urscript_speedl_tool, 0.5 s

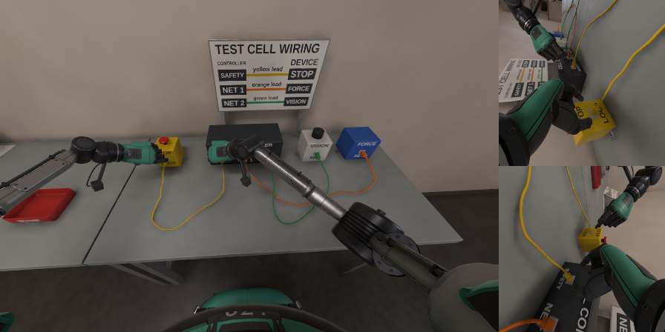R -110 469 470, -6 74 67, -100 0 -9, 25, tips 15 19 124, 15 76 125, 6 43 72, -10 41 63, -22 39 57. L -357 469 460, 0 75 66, -100 0 0, 25, tips 15 -19 124, 15 -75 126, 6 -44 69, -10 -40 63, -21 -39 57. Base. Head -2 43. Camera 563, 0 74 67, 100 0 0

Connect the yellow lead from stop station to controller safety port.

speedl(in_tool([0.046, -0.020, -0.167, 0.00, 0.00, 0.00]), a=5) # right
rq_move(186) # right
set_thumb([0.000, 0.000, 0.000]) # right
set_index([0.000, 0.000, 0.000]) # right
set_middle([0.000, 0.000, 0.000]) # right
set_ring([0.002, -0.003, 0.005]) # right
set_little([0.001, 0.000, 0.002]) # right
speedl(in_tool([0.047, 0.025, -0.166, 0.00, 0.00, -0.01]), a=5) # left
rq_move(188) # left
set_thumb([0.000, 0.000, 0.000]) # left
set_index([0.000, 0.000, 0.000]) # left
set_middle([0.000, 0.001, 0.006]) # left
set_ring([0.000, 0.000, 0.006]) # left
set_little([-0.001, 0.000, 0.002]) # left
set_base([0.000, 0.000, 0.000])
set_head([0.00, 0.00])
